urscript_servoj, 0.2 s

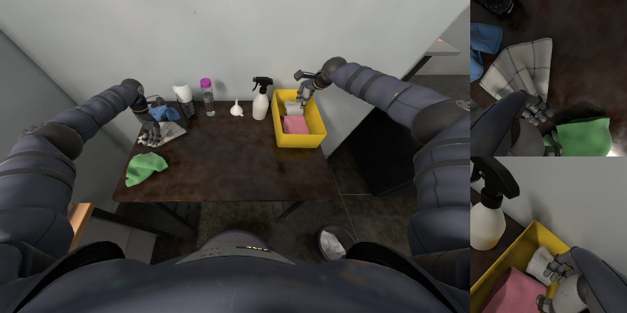R joints 84 39 -94 61 73 -51 29, 719 -303 824, -7 -1 -100, 100 0 -7, 30, tips 15 24 124, 21 70 125, 4 69 125, -13 70 122, -28 71 110. L joints 72 37 -82 47 81 -92 -1, 547 376 747, -77 14 -63, -62 12 78, 45, tips 14 -17 124, 22 -77 125, 4 -77 125, -13 -78 122, -28 -80 109. Torso joints 603. Base. Head 0 57. Camera 120 0 1301, 54 0 -84, 0 -100 0
servoj([1.4648, 0.6788, -1.6341, 1.0721, 1.2816, -0.8971, 0.5107]) # right
rq_move(175) # right
set_thumb([0.015, 0.024, 0.124]) # right
set_index([0.021, 0.070, 0.125]) # right
set_middle([0.004, 0.069, 0.125]) # right
set_ring([-0.013, 0.070, 0.122]) # right
set_little([-0.028, 0.071, 0.110]) # right
servoj([1.2500, 0.6444, -1.4271, 0.8174, 1.4174, -1.6065, -0.0157]) # left
rq_move(134) # left
set_thumb([0.014, -0.017, 0.124]) # left
set_index([0.022, -0.077, 0.125]) # left
set_middle([0.004, -0.077, 0.125]) # left
set_ring([-0.013, -0.078, 0.122]) # left
set_little([-0.028, -0.080, 0.109]) # left
set_torso([0.603])
set_base([0.000, 0.000, 0.0000])
set_head([0.0017, 1.0014])

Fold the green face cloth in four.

rq_move(174) # right
set_thumb([0.015, 0.025, 0.124]) # right
servoj([1.2301, 0.6412, -1.4295, 0.8155, 1.4127, -1.5967, -0.0349]) # left
set_thumb([0.015, -0.017, 0.124]) # left
set_index([0.021, -0.077, 0.125]) # left
set_middle([0.004, -0.078, 0.125]) # left
